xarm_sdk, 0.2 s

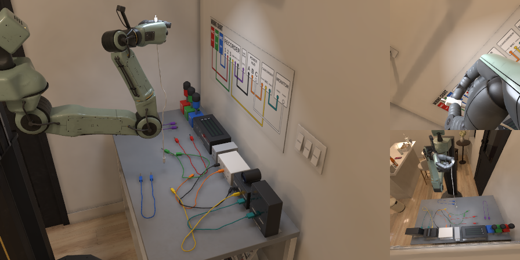R 517 288 1518, 2 100 -3, 99 -2 -11, 0, tips 22 42 129, 24 67 132, 8 54 76, -14 51 68. Base. Camera 612 -1149 1894, 3 85 -52, 100 -4 -1
arm.set_servo_cartesian([517.3, 288.0, 1517.7, -106.5, -83.5, 15.3])
arm.set_gripper_position(0)
arm.move_thumb(21.6, 41.5, 128.6)
arm.move_index(24.4, 66.8, 131.8)
arm.move_middle(8.2, 53.9, 76.2)
arm.move_ring(-13.6, 51.3, 67.5)
base.move(0.0, 0.0, 0.0)

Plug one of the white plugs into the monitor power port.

arm.set_servo_cartesian([517.1, 278.8, 1517.6, -107.4, -83.5, 16.3])
arm.set_gripper_position(4)
arm.move_thumb(24.5, 58.9, 119.7)
arm.move_index(28.6, 48.8, 120.3)
arm.move_middle(8.2, 54.0, 76.1)
arm.move_ring(-13.6, 50.5, 68.2)
